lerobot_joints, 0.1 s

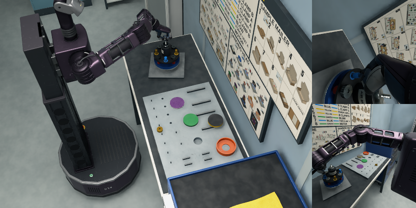R joints 100 -16 -117 69 -110 80 -97, 531 132 139, 1 -35 -94, 100 1 1, 0, tips 18 37 68, 14 40 105, 5 37 63, -9 34 56, -19 33 51. Torso joints 590. Base. Camera 131 -1399 1577, 12 61 -78, 96 -28 -7
{"j1.pos": 100.1, "j2.pos": -16.2, "j3.pos": -117.1, "j4.pos": 68.8, "j5.pos": -110.0, "j6.pos": 80.4, "j7.pos": -97.1, "grip.pos": 0, "thumb_x.pos": 18.0, "thumb_y.pos": 37.1, "thumb_z.pos": 67.5, "index_x.pos": 14.4, "index_y.pos": 40.3, "index_z.pos": 104.6, "middle_x.pos": 5.0, "middle_y.pos": 36.7, "middle_z.pos": 62.7, "ring_x.pos": -8.6, "ring_y.pos": 33.8, "ring_z.pos": 55.6, "little_x.pos": -18.8, "little_y.pos": 32.6, "little_z.pos": 50.5, "t1.pos": 590.1, "forward.pos": 0.0, "left.pos": 0.0, "turn_left.pos": 0.0}

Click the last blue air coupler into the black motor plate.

{"j1.pos": 99.4, "j2.pos": -16.2, "j3.pos": -117.6, "j4.pos": 68.7, "j5.pos": -110.0, "j6.pos": 80.1, "j7.pos": -97.2, "grip.pos": 0, "thumb_x.pos": 17.9, "thumb_y.pos": 37.2, "thumb_z.pos": 67.5, "index_x.pos": 13.5, "index_y.pos": 43.7, "index_z.pos": 105.3, "middle_x.pos": 5.1, "middle_y.pos": 36.8, "middle_z.pos": 63.3, "ring_x.pos": -8.5, "ring_y.pos": 33.8, "ring_z.pos": 55.5, "little_x.pos": -18.8, "little_y.pos": 32.9, "little_z.pos": 50.6, "t1.pos": 589.5, "forward.pos": 0.0, "left.pos": 0.0, "turn_left.pos": 0.0}
